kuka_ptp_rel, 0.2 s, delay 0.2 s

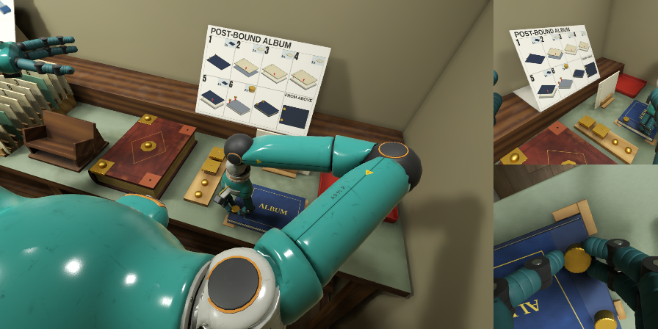R joints 99 61 -90 127 -91 73 -165, 355 -138 43, 0 0 -100, 31 95 0, 16, tips 0 -18 145, 12 15 145, -12 17 146. L joints 21 56 44 124 -69 68 -103, 402 303 384, 63 -77 -7, -77 -63 3, 126, tips 0 75 145, 12 -74 147, -12 -74 147. Torso joints 467. Base. Camera -59 -245 676, 68 14 -72, 28 -96 7

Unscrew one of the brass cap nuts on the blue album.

R: PTP_REL {A1 -0.60, A2 -0.35, A3 0.72, A4 -0.18, A5 0.06, A6 0.70, A7 23.43}
R: GRIP(23.2)
R: SET_thumb({thumb_x 0.0, thumb_y -0.9, thumb_z 0.4})
R: SET_index({index_x 0.0, index_y 1.4, index_z 0.1})
L: PTP_REL {A1 -0.03, A2 -0.04, A3 -0.05, A4 0.01, A5 -0.03, A6 0.00, A7 -0.01}
